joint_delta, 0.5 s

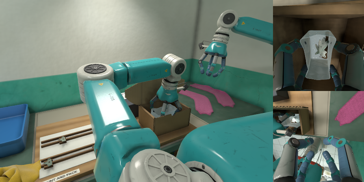R joints 111 55 -72 78 -58 97 -3, 504 -156 227, -5 26 -96, -57 -80 -19, 34, tips 0 -24 123, 23 0 123, 0 24 123, -24 0 123. L joints 102 35 -73 91 -89 92 -46, 492 49 74, 17 3 -99, -55 -83 -12, 75, tips 0 44 123, 44 0 123, 0 -44 123, -45 0 123. Torso joints 295. Base. Camera -68 334 415, 89 -26 -37, -28 -96 0

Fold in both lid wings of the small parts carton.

R500500500500500500500501t500500500i499500500m500501500r499500500 L543503526471538540483501t500500500i500500500m500499500r500500500 B500500500
